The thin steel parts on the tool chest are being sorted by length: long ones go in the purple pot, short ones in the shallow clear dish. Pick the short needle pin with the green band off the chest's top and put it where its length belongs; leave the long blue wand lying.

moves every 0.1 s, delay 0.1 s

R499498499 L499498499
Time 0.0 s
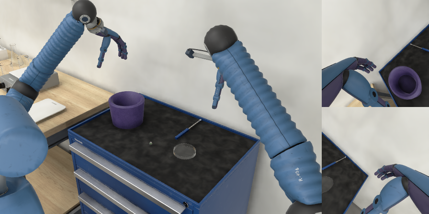C529 R553615468500600500563500577116t515473639i523611642m506611642r489611637e577628352 L450616550500600500437500422116t515527639i523389642m506389642r489389637e352651549

Ri499500500m500498500
Ri497500500m499475498r500488501
Ri495500500m499442479r499450491
Ri494500500m500433453r500428464
Ri495500500m501455450r502440437
Rm502482463r502472446
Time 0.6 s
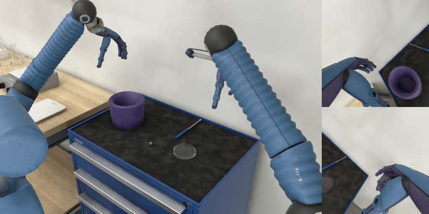C529 R553615468500600500563500577089t515473639i517611642m505543607r489546614e577628352 L450615550500600500437500422116t515527639i523389642m506389642r489389637e352651549

hold
Rm500499492r501500492
Rt500501500m500500497
R496502501502500501500t500504502i500496500
R492508504504499502500t500507503i500493500
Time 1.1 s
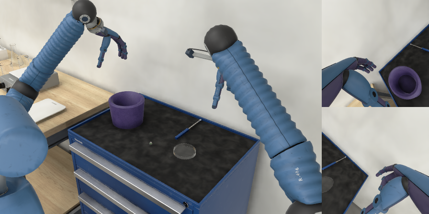C529 R553616468500600500563500577084t515473639i515611642m507534581r491532571e577628352 L450615550500600500437500422116t515527639i523389642m506389642r489389637e352651549

R485516509507497505500t500510502i500490500
R478524514510496507500t500510501i500490500
R475529516513496509500t500508502i500489500
R473531516514496510500t500510500i500490500
R473531516514495510500t500510500i500490500
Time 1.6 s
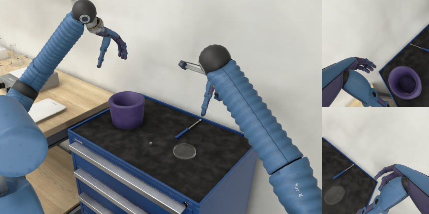C529 R542627476488598516559494580062t515487642i515594642m507534581r491532571e580637351 L450616550500600500437500422116t515527639i523389642m506389642r489389637e352651549

R473532517514495510500t500510500i500490500
R473533517514495511500i500489500
R472534518515495511500t500506498i500489500
R472535518514496510500t500506499i500489500e503538496
R471536517514496510500t500505500i500489500e501535497
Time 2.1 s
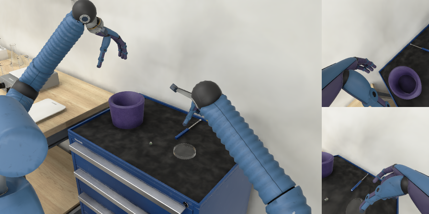C529 R527645487469587538554483582042t515499643i515577642m507534580r491532571e582655349 L450615550500600500437500422116t515527639i523389642m506389642r489389637e352651549

R471536517513496509500t500507501i500489500e500537501
R471537517511496508500t500510501i500489500
R471537516509497507500t499511501i500490500
R471536516508498505500t499512501i500495500
R473533513505498503500t499512501i500496500
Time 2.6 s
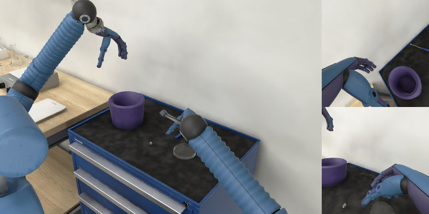C529 R511664497455573551552474582023t516510644i515560642m507536580r491532571e582673350 L450615550500600500437500422116t515527639i523389642m506389642r489389637e352651549

R477529510t499512500
R482521507t499511500
R488515504i501490497m500498499r500500498
R494508501t499500500i500499500m500498500r500500499
Rt498502500
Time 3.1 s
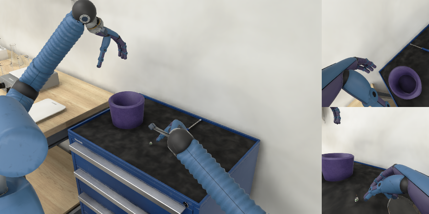C529 R502677502453571553551473582007t517522645i516553641m506536580r491532570e580685357 L450615550500600500437500422116t515527639i523389642m506389642r489389637e352651549

Rt499506500i500499499
Rt499517500i501487495m500499497r500500497
Rt498502500i499502501m500499501r500500501
Rt498498499i499507502
R499498499m500499501
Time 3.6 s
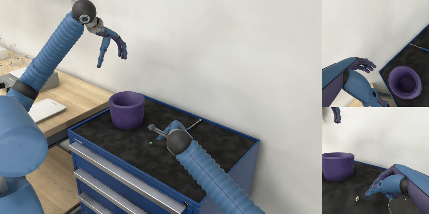C529 R501677502453571553551473582000t516528645i515552641m506535579r491531569e580685357 L450615550500600500437500422116t515527639i523389642m506389642r489389637e352651549

Rm500499501
hold
hold
hold
R500497498
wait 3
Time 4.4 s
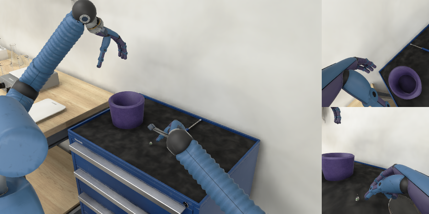C529 R501677501453571553551473582006t516525644i515558642m506535580r491532571e580685357 L450615550500600500437500422116t515527639i523389642m506389642r489389637e352651549

R495502501
R490506503
R486509504
R485509504501501500500
R485508504
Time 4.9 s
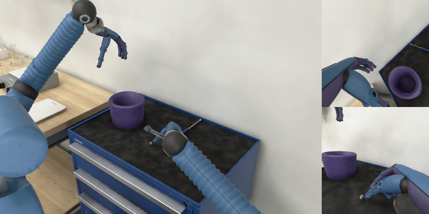C529 R497680503453571553551473581006t516525644i515558642m506535580r491532571e579687360 L450616550500600500437500422116t515527639i523389642m506389642r489389637e352651549

R486506503
R489503502
R492501501
hold
hold
